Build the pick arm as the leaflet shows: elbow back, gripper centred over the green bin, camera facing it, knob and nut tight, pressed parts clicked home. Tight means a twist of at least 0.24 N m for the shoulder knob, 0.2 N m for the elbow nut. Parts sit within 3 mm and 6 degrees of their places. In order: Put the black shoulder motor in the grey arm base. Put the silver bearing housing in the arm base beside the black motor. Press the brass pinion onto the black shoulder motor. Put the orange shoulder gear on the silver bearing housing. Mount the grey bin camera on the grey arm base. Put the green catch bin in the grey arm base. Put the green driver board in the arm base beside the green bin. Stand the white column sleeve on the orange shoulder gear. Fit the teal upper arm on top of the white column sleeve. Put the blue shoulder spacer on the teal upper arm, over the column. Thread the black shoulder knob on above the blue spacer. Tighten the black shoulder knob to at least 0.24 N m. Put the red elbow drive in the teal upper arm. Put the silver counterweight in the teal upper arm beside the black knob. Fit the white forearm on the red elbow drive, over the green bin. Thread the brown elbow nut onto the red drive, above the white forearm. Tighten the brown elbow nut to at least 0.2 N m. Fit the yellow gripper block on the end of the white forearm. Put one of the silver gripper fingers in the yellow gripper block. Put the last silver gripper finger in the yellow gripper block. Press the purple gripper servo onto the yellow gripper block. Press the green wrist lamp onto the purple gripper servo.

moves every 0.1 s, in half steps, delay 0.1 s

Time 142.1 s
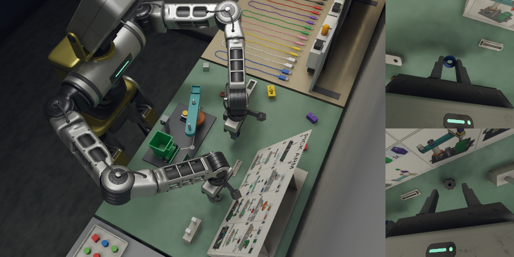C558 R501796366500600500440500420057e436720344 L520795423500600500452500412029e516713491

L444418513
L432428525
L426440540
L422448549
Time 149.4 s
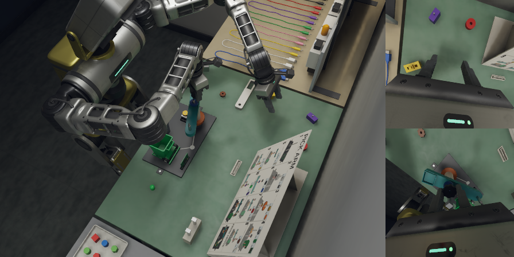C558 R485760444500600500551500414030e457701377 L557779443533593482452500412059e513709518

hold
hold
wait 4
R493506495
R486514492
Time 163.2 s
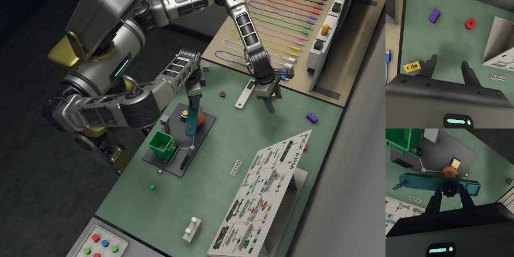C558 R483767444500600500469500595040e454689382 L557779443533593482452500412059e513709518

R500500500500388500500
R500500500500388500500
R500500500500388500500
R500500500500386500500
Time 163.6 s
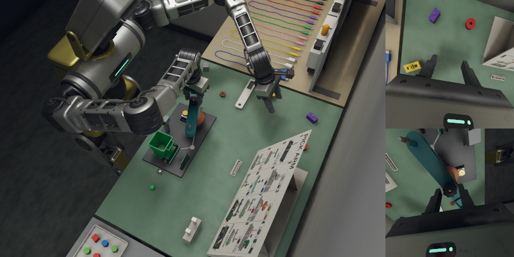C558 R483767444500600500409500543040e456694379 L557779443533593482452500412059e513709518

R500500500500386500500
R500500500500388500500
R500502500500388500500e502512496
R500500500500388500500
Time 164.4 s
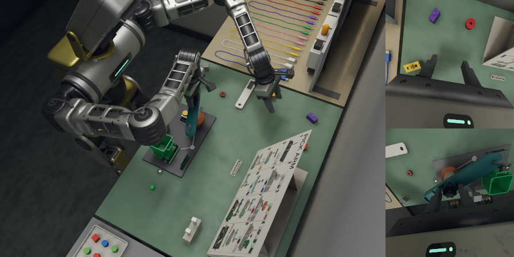C558 R483767444500600500466500406040e457702377 L557779443533593482452500412059e513709518

R500500500500388500500
R500500500500388500500
R500500500500392500500
R500502500498418499500
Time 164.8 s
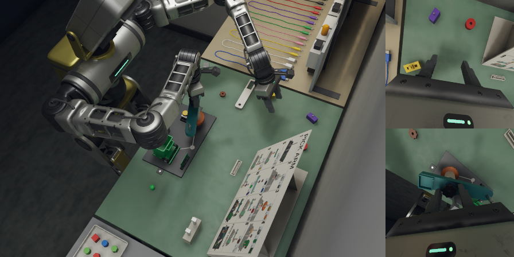C558 R483767444500600500545500411040e457705376 L557779443533593482452500412059e513709518

R500502500498450499500
R500502500500478500500
hold
R500500500
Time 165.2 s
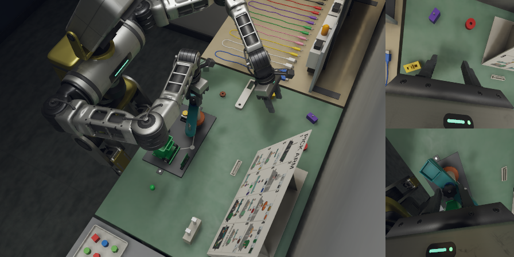C558 R483768444500600500578500437040e458707376 L557779443533593482452500412059e513709518

R500500500500500500460
hold
hold
hold
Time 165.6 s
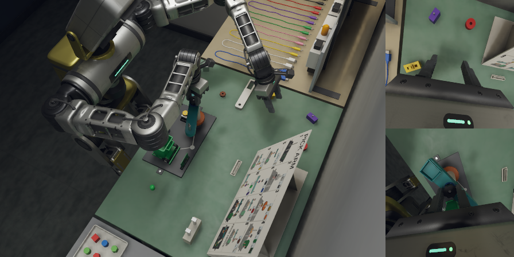C558 R483768444500600500578500438030e458707376 L557779443533593482452500412059e513709518

R500500500500508500500
R500500500500544500500e499490502
R500500500500584500500
R500500500500602500500
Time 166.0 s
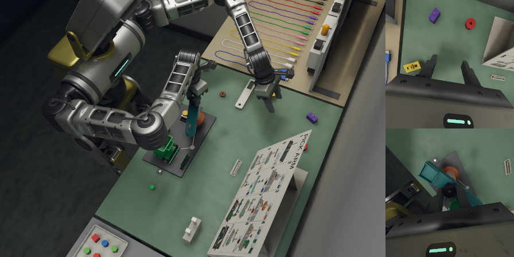C558 R483768444500600500563500422030e458706376 L557779443533593482452500412059e513709518

R500500500500606500500
R500500500500608500500
R500500500500608500500e498480505
R500500500500608500500
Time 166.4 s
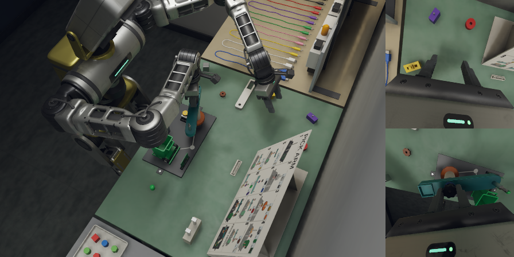C558 R483768444500600500500500400030e457704376 L557779443533593482452500412059e513709518

R500500500500608500500
R500500500500606500500
R500498500500606500500
R500498500500608500500
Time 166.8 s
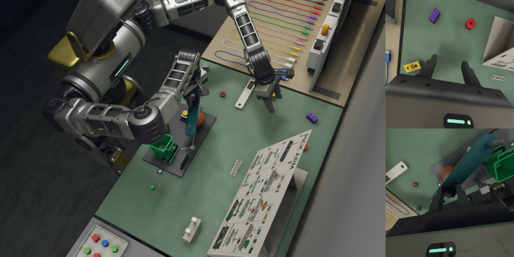C558 R483768444500600500429500429030e457700377 L557779443533593482452500412059e513709518

R500498500500608500500
R500498500500606500500
R500498500500606500500e495476507
R500498500500608500500
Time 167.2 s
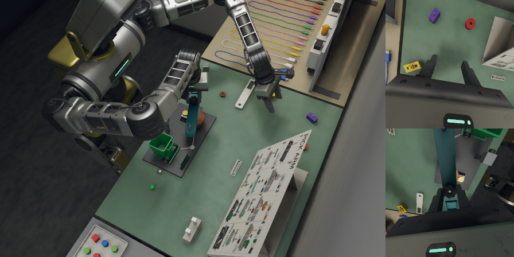C558 R483768444500600500400500509030e456697378 L557779443533593482452500412059e513709518

R500498500500608500500
R500498500500608500500
R500498500500608500500
R500498500500606500500
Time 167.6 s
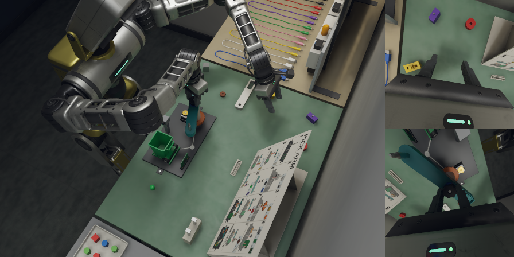C558 R483768444500600500437500577030e455693380 L557779443533593482452500412059e513709518

R500498500500606500500e492470514
R500498500500608500500
R500498500500608500500
R500498500500608500500
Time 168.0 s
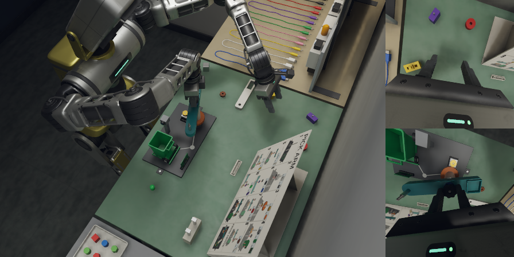C558 R483768444500600500510500599030e454687383 L557779443533593482452500412059e513709518

R500498500500606500500
R500498500500606500500
R500498500500608500500
R500498500500608500500
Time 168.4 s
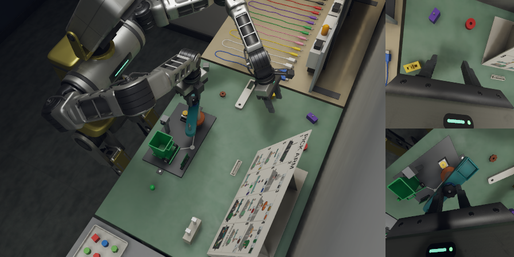C558 R483768444500600500577500564030e452681386 L557779443533593482452500412059e513709518

R500498500500600500500
R500498500500564500500
hold
hold
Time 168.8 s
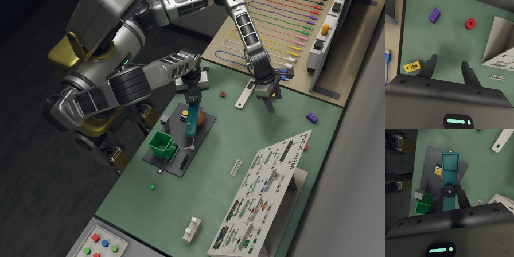C558 R483768444500600500599500511030e450676391 L557779443533593482452500412059e513709518

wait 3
R500496500
hold
hold
R500496500500500500510
hold
hold
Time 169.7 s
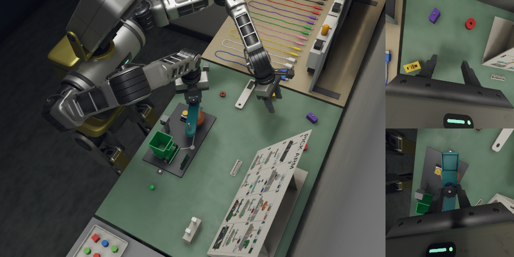C558 R483768444500600500599500511041e450676391 L557779443533593482452500412059e513709518

hold
R500500500500476500500
R500500500500432500500
R500500500500400500500
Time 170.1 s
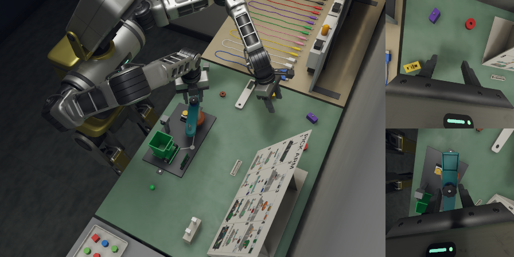C558 R483767444500600500599500512040e450677390 L557779443533593482452500412059e513709518

R500500500500388500500
R500500500498386499500
R500500500500388500500
R500500500500388500500
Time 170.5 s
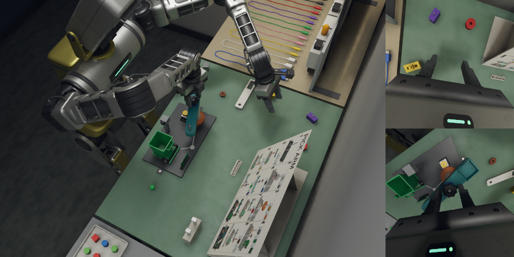C558 R483767444500600500558500581040e452683385 L557779443533593482452500412059e513709518

R500502500500388500500e506522485
R500502500500386500500
R500500500500386500500
R500500500500388500500
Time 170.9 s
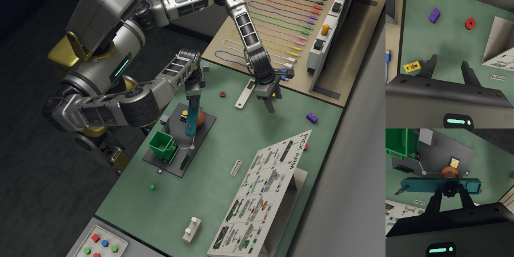C558 R483768444500600500480500598040e454689382 L557779443533593482452500412059e513709518

R500500500500388500500
R500500500500388500500
R500500500500388500500
R500500500500388500500
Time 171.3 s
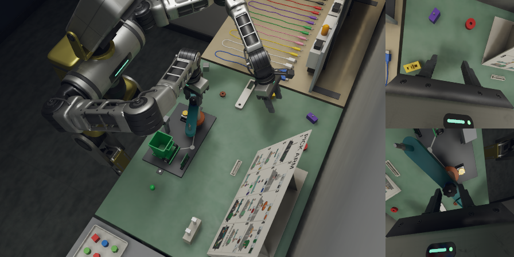C558 R483767444500600500414500552040e456694379 L557779443533593482452500412059e513709518

R500500500500386500500
R500500500500386500500e502514495
R500500500500388500500
R500500500500388500500
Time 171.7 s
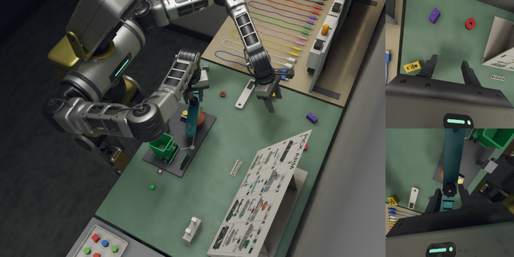C558 R483767444500600500404500472040e456699378 L557779443533593482452500412059e513709518

R500500500500388500500
R500500500500388500500
R500500500500386500500
R500500500500386500500
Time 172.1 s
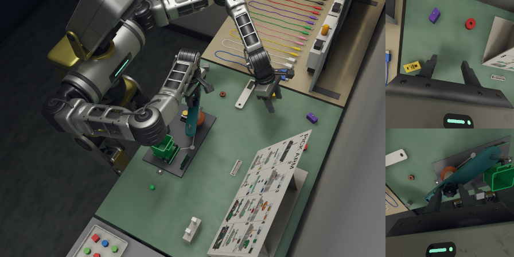C558 R483767444500600500446500416040e457702377 L557779443533593482452500412059e513709518

R500500500498388499500
R500500500498388499500
R499500502500386500500e502508501
R500502500500404500500
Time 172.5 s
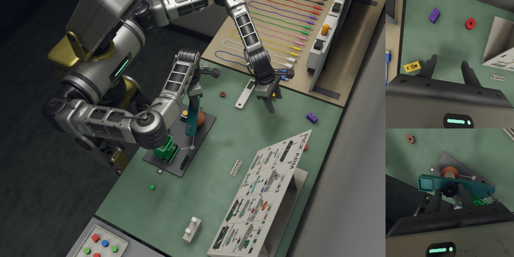C558 R483767444500600500536500407040e457706376 L557779443533593482452500412059e513709518

R501502498500436500500
R500502500500466500500
hold
hold
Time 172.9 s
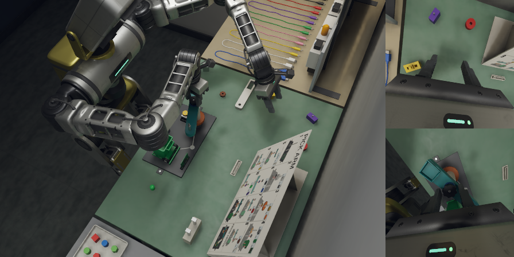C558 R483768444500600500577500436040e458707376 L557779443533593482452500412059e513709518

hold
R500500500500500500460
hold
hold
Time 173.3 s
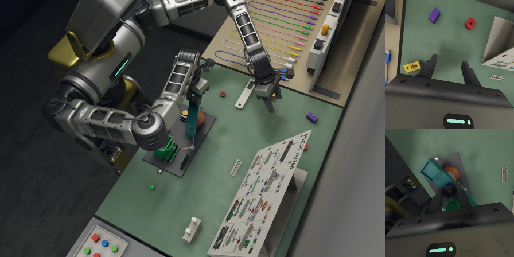C558 R483768444500600500578500437030e458707376 L557779443533593482452500412059e513709518

hold
R500500500500524500500
R500500500500566500500
R500500500500596500500
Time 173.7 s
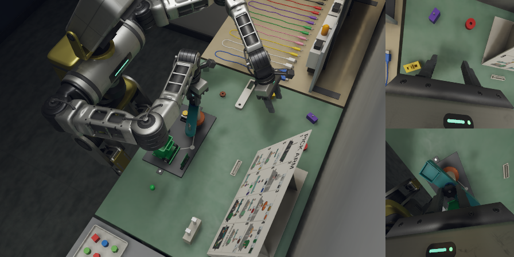C558 R483768444500600500574500432030e458707376 L557779443533593482452500412059e513709518

R500500500500604500500
R500500500500606500500e498484504
R500500500500608500500
R500500500500608500500
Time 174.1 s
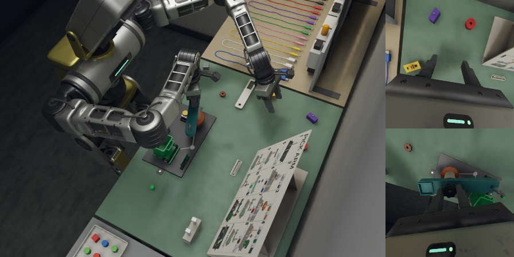C558 R483768444501600500500500400030e457704376 L557779443533593482452500412059e513709518

R500500500500606500500
R500500500500606500500
R500500500500608500500e498482505
R500500500502608501500
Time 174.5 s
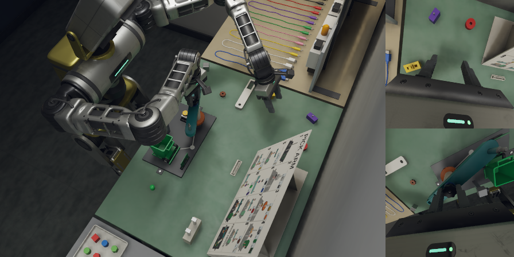C558 R483768444500600500429500429030e457702377 L557779443533593482452500412059e513709518

R500500500502608501500
R500500500500608500500
R500500500500606500500
R500500500500606500500e495476507
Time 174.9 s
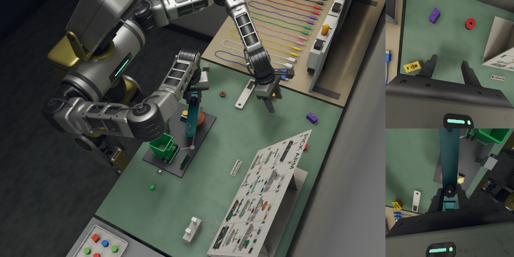C558 R483768444500600500400500500030e456698378 L557779443533593482452500412059e513709518

R500498500500608500500
R500498500500608500500
R502498501500608500500
R502498501500608500500
